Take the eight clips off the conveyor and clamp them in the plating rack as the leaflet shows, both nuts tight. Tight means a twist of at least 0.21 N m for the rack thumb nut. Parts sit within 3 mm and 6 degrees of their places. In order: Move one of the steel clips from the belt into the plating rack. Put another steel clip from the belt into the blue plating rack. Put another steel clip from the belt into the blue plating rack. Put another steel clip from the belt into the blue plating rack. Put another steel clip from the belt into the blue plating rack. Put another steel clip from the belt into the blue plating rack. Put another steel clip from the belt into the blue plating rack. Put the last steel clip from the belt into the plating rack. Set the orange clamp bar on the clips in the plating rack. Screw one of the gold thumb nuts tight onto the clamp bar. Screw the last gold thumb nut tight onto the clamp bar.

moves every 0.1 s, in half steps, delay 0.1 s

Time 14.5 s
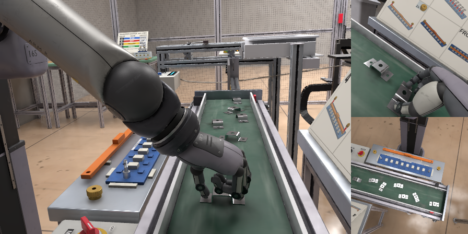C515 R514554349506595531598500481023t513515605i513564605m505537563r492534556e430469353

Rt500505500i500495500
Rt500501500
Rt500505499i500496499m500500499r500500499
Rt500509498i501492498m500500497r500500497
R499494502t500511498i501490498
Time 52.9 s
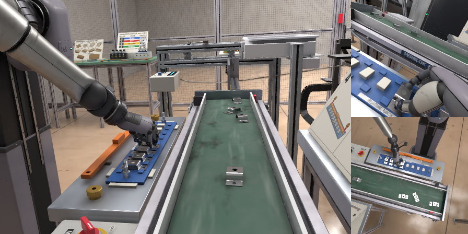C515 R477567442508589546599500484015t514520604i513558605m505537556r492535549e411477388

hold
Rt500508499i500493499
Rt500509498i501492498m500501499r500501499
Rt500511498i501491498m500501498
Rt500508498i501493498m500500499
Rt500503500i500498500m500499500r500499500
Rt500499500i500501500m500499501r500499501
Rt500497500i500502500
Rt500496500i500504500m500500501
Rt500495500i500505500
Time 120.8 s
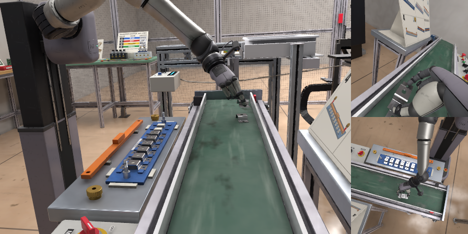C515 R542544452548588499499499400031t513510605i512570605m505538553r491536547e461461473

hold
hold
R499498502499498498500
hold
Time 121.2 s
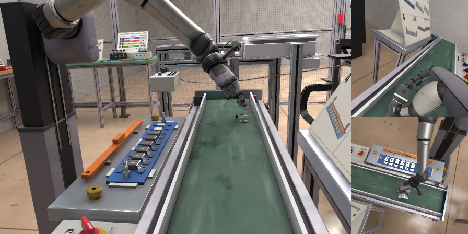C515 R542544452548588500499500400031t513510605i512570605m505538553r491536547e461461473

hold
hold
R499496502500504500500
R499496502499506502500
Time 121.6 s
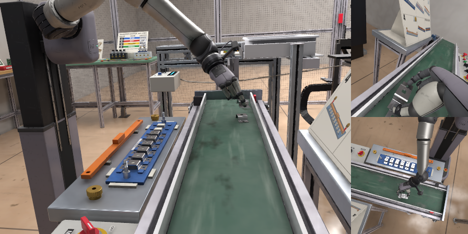C515 R542544452549587500500500400031t513510605i512570605m505538553r491536547e461461473

hold
R499498502500502500500
hold
hold
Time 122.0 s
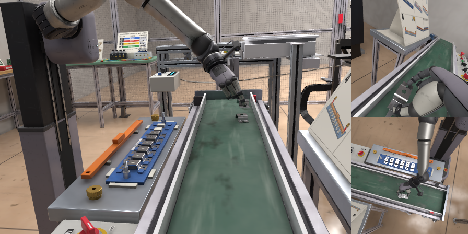C515 R542544452548588499497500400031t513510605i512570605m505538553r491536547e461462473

hold
R497496503498498501500
R499496502498496501500
hold
hold
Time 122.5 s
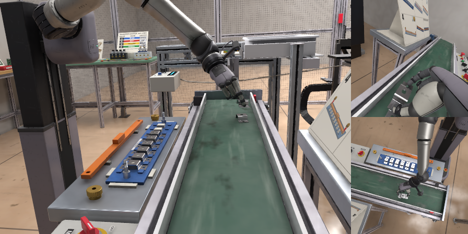C515 R542544452548588499498500400031t513510605i512570605m505538553r491536547e461461473

hold
R497498503500498500500
hold
hold
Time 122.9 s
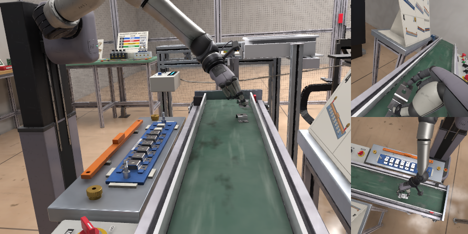C515 R542544452548588499499500400031t513510605i512570605m505538553r491536547e461461473

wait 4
R501498504502500499500
R501498504502502499500
hold
hold
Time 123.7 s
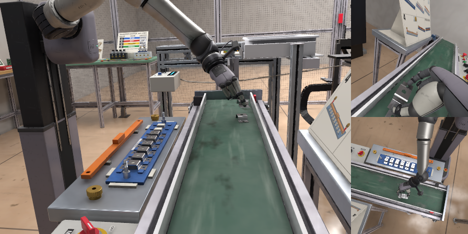C515 R542544452548588500499500400031t513510605i512570605m505538553r491536547e461461473

hold
hold
R498496501498498499500
hold
hold
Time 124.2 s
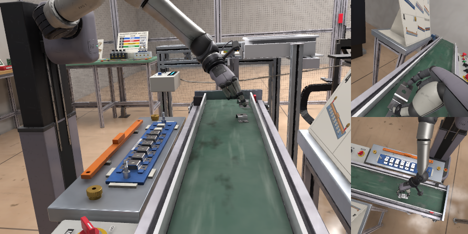C515 R542544452548588500499500400031t513510605i512570605m505538553r491536547e461461473

R499498502
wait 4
R497498503500498500500
hold
hold
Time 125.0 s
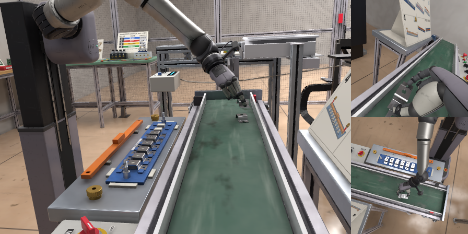C515 R542544452548588500500500400031t513510605i512570605m505538553r491536547e461461473

hold
R499496502500502500500
hold
hold
hold
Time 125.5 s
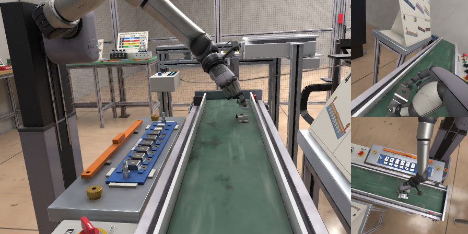C515 R542544452548588500500500400031t513510605i512570605m505538553r491536547e461461473

hold
R499498504500498500500
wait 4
R498496501500498500500
hold
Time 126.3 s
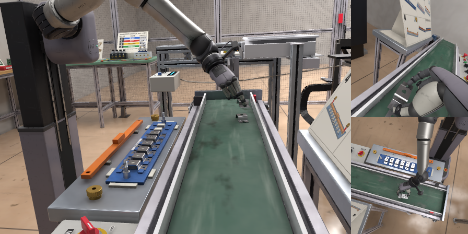C515 R542544453548588500500500400031t513510605i512570605m505538553r491536547e461461473

hold
hold
hold
R499498502498502501500
hold
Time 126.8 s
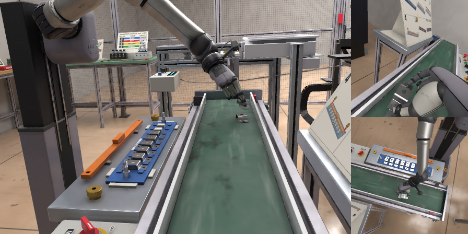C515 R542544452548588501501500400031t513510605i512570605m505538553r491536547e461461472

hold
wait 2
R499498504
hold
hold
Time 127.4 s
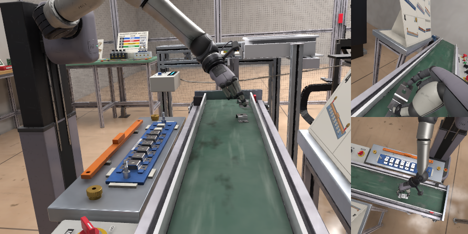C515 R542544452548588500500499400031t513510605i512570605m505538553r491536547e461461473

hold
R497496503502502499500
R497496503502504499500
hold
hold
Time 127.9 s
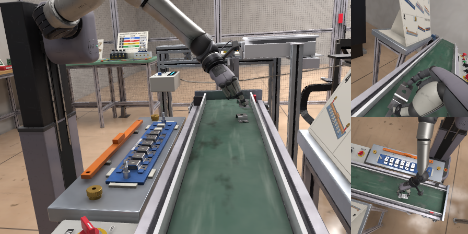C515 R542544453548588500499500400031t513510605i512570605m505538553r491536547e461461473

hold
R498498501498498501500
hold
hold
hold
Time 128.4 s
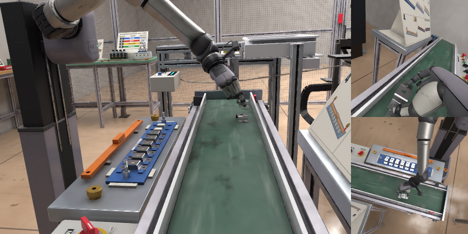C515 R542544452548588500500500400031t513510605i512570605m505538553r491536547e461461473

R499498502499500498500
R499498504499502498500
hold
hold
R499496502
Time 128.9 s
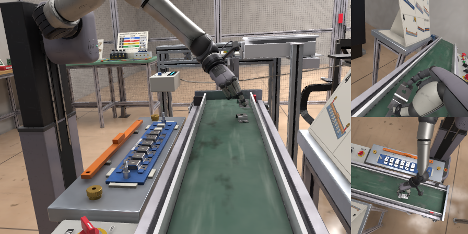C515 R542544453548588499499500400031t513510605i512570605m505538553r491536547e461461473

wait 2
R498498501500498500500
hold
R498498501500498500500
R499496502500498500500
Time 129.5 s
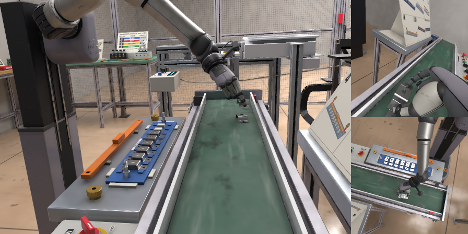C515 R542544452548588500500500400031t513510605i512570605m505538553r491536547e461461473

hold
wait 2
R499498502500502500500
R497498503500504500500
hold
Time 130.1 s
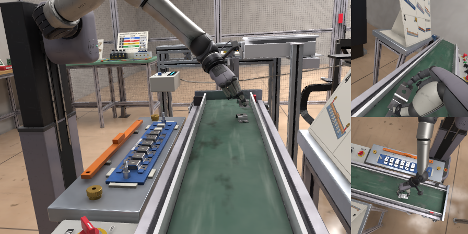C515 R542544452548588500500500400031t513510605i512570605m505538553r491536547e461461473

hold
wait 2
R501498502
hold
hold
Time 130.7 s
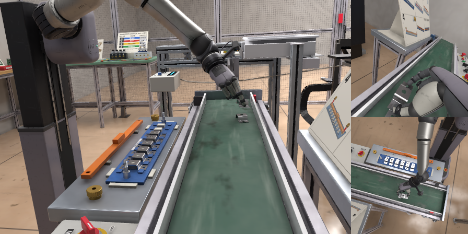C515 R542544452548588499499500400031t513510605i512570605m505538553r491536547e461461473

hold
R497496503500498500500
R497496503500496500500
hold
hold
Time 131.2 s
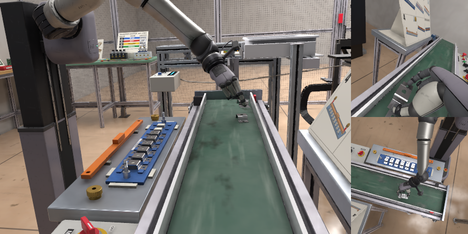C515 R542544452548588500500500400031t513510605i512570605m505538553r491536547e461461473

hold
R499498502498504501500
R499498502498506499500
hold
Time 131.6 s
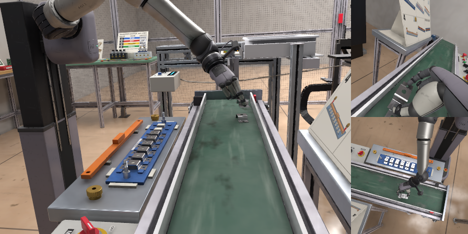C515 R542544452548588499499500400031t513510605i512570605m505538553r491536547e461461473

hold
R497498503500502500500
hold
R499498502
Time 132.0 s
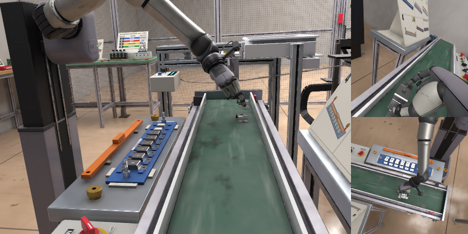C515 R542544452548588498497499400031t513510605i512570605m505538553r491536547e461461473

hold
hold
R499496502500498500500
R499496502500496500500
R499496502500496500500
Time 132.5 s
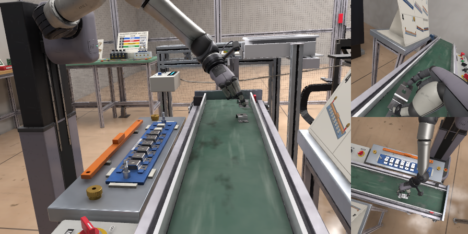C515 R542544452548588499498500400031t513510605i512570605m505538553r491536547e461462473

hold
hold
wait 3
R498498501500502500500
hold
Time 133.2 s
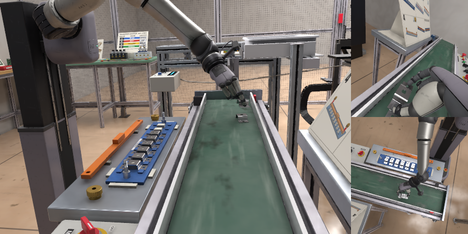C515 R542544452548588499499500400031t513510605i512570605m505538553r491536547e461461473

hold
hold
R499498502500498500500
R499498502500496500500
hold
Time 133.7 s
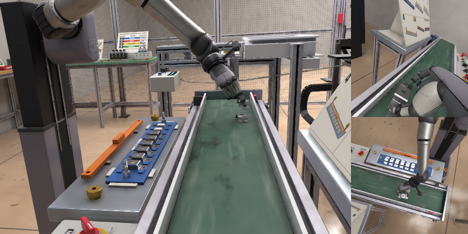C515 R542544452548588499499500400031t513510605i512570605m505538553r491536547e461461473

hold
hold
R499496502500502500500
hold
hold
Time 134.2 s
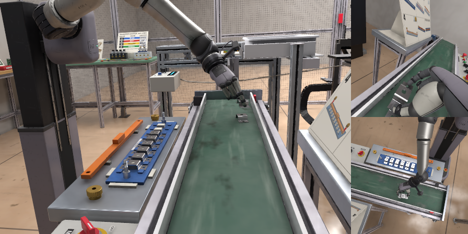C515 R542544452548588500499500400031t513510605i512570605m505538553r491536547e461461473

hold
R497498505
R497498505499496498500
hold
hold
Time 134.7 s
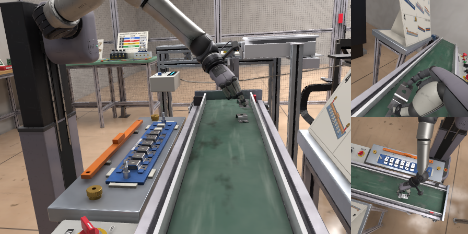C515 R542544453548588500500500400031t513510605i512570605m505538553r491536547e461461473

hold
R499496502500502500500
R500496500
hold
R499498502
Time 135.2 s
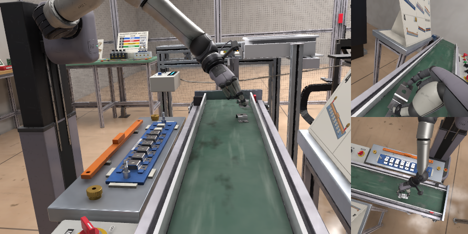C515 R542544452548588500500500400031t513510605i512570605m505538553r491536547e461461472

hold
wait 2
R499498502498500501500
hold
hold
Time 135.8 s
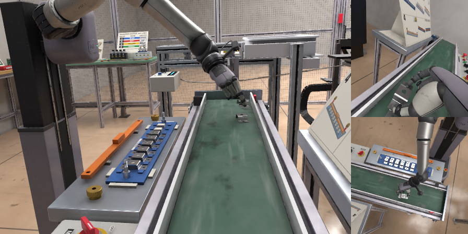C515 R542544452548588500500500400031t513510605i512570605m505538553r491536547e461461473

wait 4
R497496503501502502500
hold
R499496502502502499500
hold
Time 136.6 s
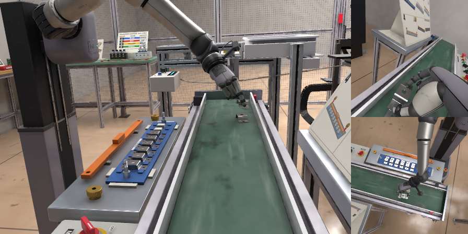C515 R542544452547588499499500400031t513510605i512570605m505538553r491536547e461461473

R499498502
hold
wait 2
R499498502498500501500
R499498504498498501500
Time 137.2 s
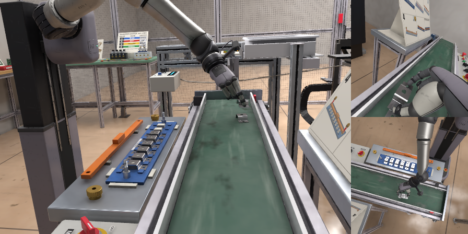C515 R542544452548588500499500400031t513510605i512570605m505538553r491536547e461461473

hold
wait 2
R498496501
hold
hold
